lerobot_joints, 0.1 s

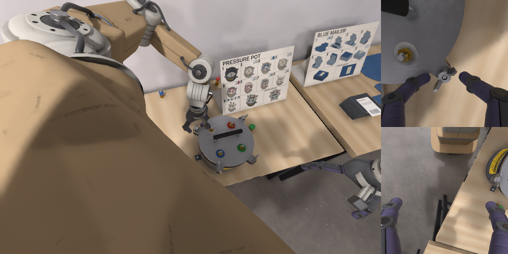R joints 92 5 -97 81 -83 3 76, 399 -93 343, 0 0 -100, 0 100 0, 126, tips 0 -74 146, 0 74 147. L joints 65 53 -104 107 -61 -24 135, 280 339 171, -1 0 -100, -100 9 1, 44, tips 0 31 146, 0 -30 147. Torso joints 729. Base. Head 55 60. Camera 54 57 801, 28 41 -87, 82 -57 0
{"right_j1.pos": 92.5, "right_j2.pos": 4.9, "right_j3.pos": -97.3, "right_j4.pos": 80.6, "right_j5.pos": -83.4, "right_j6.pos": 3.5, "right_j7.pos": 75.7, "right_grip.pos": 100, "right_thumb_x.pos": 0.0, "right_thumb_y.pos": -74.4, "right_thumb_z.pos": 146.1, "right_index_x.pos": 0.0, "right_index_y.pos": 73.6, "right_index_z.pos": 146.7, "left_j1.pos": 65.2, "left_j2.pos": 52.6, "left_j3.pos": -104.1, "left_j4.pos": 106.8, "left_j5.pos": -61.0, "left_j6.pos": -23.8, "left_j7.pos": 134.7, "left_grip.pos": 35, "left_thumb_x.pos": 0.0, "left_thumb_y.pos": 30.7, "left_thumb_z.pos": 146.0, "left_index_x.pos": 0.0, "left_index_y.pos": -29.9, "left_index_z.pos": 146.9, "t1.pos": 728.7, "forward.pos": 0.0, "left.pos": 0.0, "turn_left.pos": 0.0, "pan.pos": 55.0, "tilt.pos": 59.9}

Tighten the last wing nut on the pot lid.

{"right_j1.pos": 92.5, "right_j2.pos": 4.9, "right_j3.pos": -97.3, "right_j4.pos": 80.5, "right_j5.pos": -83.4, "right_j6.pos": 3.5, "right_j7.pos": 75.7, "right_grip.pos": 100, "right_thumb_x.pos": 0.0, "right_thumb_y.pos": -74.4, "right_thumb_z.pos": 146.1, "right_index_x.pos": 0.0, "right_index_y.pos": 73.6, "right_index_z.pos": 146.8, "left_j1.pos": 65.0, "left_j2.pos": 52.5, "left_j3.pos": -104.1, "left_j4.pos": 106.7, "left_j5.pos": -60.8, "left_j6.pos": -23.9, "left_j7.pos": 134.5, "left_grip.pos": 34, "left_thumb_x.pos": 0.0, "left_thumb_y.pos": 29.6, "left_thumb_z.pos": 146.0, "left_index_x.pos": 0.0, "left_index_y.pos": -28.4, "left_index_z.pos": 146.9, "t1.pos": 728.7, "forward.pos": -0.1, "left.pos": 0.0, "turn_left.pos": 0.0, "pan.pos": 54.9, "tilt.pos": 59.9}
